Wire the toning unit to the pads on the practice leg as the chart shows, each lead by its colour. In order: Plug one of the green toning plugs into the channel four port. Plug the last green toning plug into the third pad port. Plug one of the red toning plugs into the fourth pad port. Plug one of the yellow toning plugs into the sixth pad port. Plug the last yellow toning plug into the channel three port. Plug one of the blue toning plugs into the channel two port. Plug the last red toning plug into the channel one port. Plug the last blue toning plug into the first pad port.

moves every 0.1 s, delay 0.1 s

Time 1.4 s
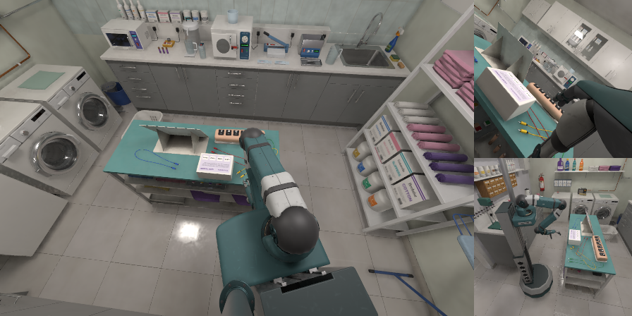C557 R515725338486588545482453587096t515488623i521606624m504606625e516629351 E487557

hold
R498492508499500499500
R494480520497499499500
R490467534495499498500
R488458544493499497500
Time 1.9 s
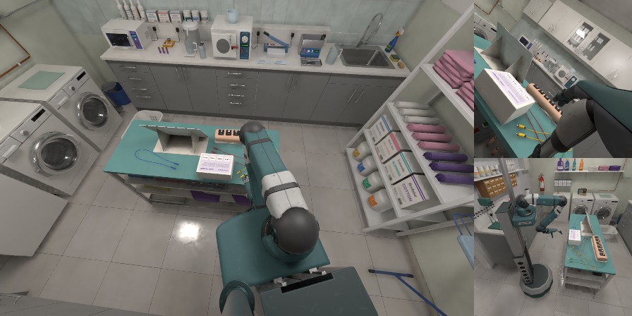C557 R513718345487590541481457588096t515488623i521606624m504606625e515613352 E487557

R488452549493499496500
R488450549493499496500
R489449547492499496500
R491449544492499496500
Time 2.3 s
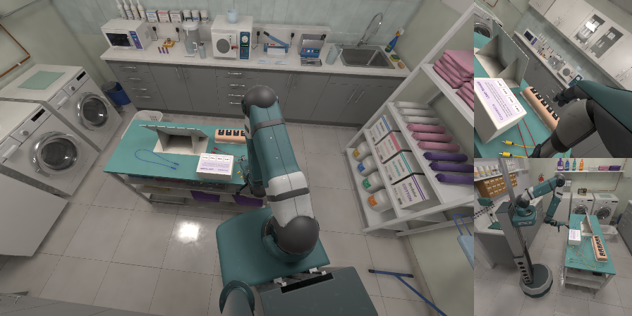C557 R508698365491595531477468592096t515488623i521606624m504606625e518571341 E487557

R491448543492499496500
R491448544491499496500
R491447544491499496500
R493446542491499496500
